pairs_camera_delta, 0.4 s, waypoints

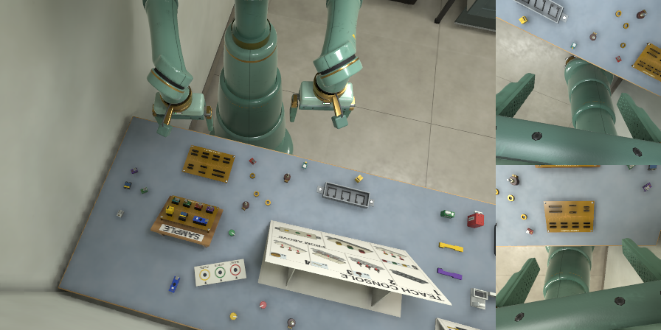R -159 -104 892, 0 35 93, -100 -3 1, 110. L 171 -119 847, 0 35 93, -100 -3 1, 110. Base. Camera 1896, 0 -35 -94

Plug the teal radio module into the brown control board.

R: position x=+2 y=+0 z=-1 rotation rx=+0.0 ry=-0.2 rz=+0.1 | L: position x=+2 y=+0 z=+0 rotation rx=+0.0 ry=-0.2 rz=+0.1 | base forward=+21 left=+80 turn_left=+11.9
